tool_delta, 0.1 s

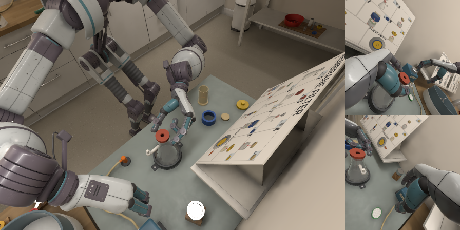R -170 521 110, 0 100 0, 98 0 -19, 69, tips 21 13 153, 30 103 155, 6 103 155. L -74 531 314, -63 27 -73, -76 0 65, 37, tips 22 -18 153, 22 -97 155, 9 -55 88. Camera 1525, -7 80 59, 100 9 0

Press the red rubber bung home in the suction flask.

R500500500500500500501t500500500i500500500m500499500 L500500500500500500499t500500500i500500500m500501505
